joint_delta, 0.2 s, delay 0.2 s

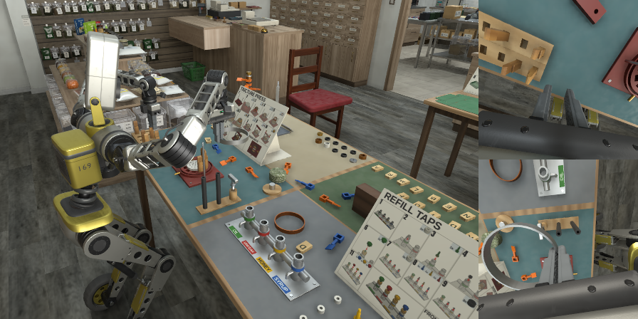R joints 169 67 -135 101 -58 115 -58, 318 -377 299, 0 0 -100, -100 4 0, 3. L joints 132 51 -114 123 -63 85 -114, 343 188 156, 0 0 -100, 1 -100 0, 23. Torso joints 297. Base. Camera -343 -1265 817, 57 67 -48, 76 -65 0

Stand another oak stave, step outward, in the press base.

R501500500500499500500498 L500673478508426580287500
